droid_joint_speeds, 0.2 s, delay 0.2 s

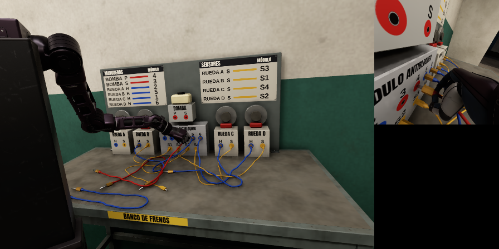R joints 39 4 96 84 -51 -33 51, 262 -622 92, 29 -40 -87, -63 -76 14, 0, tips 14 29 90, 16 45 92, 5 38 52, -8 36 47, -18 35 42. Torso joints 885. Base. Camera -688 -199 423, 88 -41 -22, -44 -90 -7

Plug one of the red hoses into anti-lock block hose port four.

[0.03, 0.02, 0.01, -0.05, -0.07, 0.03, 0.05, 1.00, 0.000, 0.000, 0.000, 0.000, 0.000, 0.000, 0.000, 0.000, 0.000, 0.000, 0.000, 0.000, 0.000, 0.000, 0.000, 0.000, 0.000, 0.000, 0.00]
